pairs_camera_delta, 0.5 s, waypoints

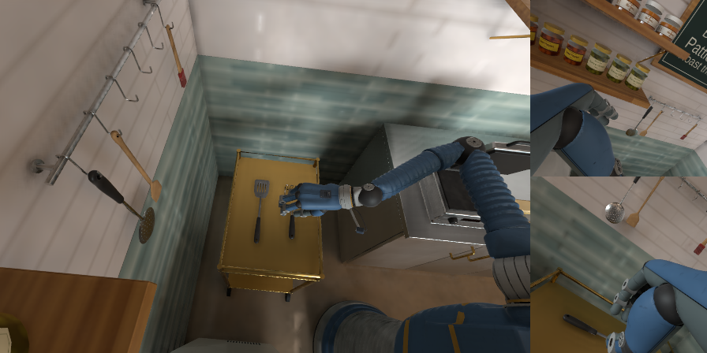R 110 145 1015, -48 37 80, -87 -33 -37, 37, tips 26 44 198, 42 106 199, 11 106 199, -19 64 107. L 157 334 116, -8 -47 88, 100 -5 7, 154, tips 26 17 196, 37 -167 199, 7 -168 200, -22 -169 194. Camera 1974, 8 -50 -86

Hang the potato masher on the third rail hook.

R: position x=+35 y=+23 z=+52 rotation rx=+3.2 ry=+9.6 rz=-6.9 thumb thumb_x=+0 thumb_y=+0 thumb_z=+0 index index_x=+0 index_y=+0 index_z=+0 middle middle_x=+0 middle_y=+0 middle_z=+0 ring ring_x=+0 ring_y=+0 ring_z=+0 | L: position x=+0 y=+0 z=+0
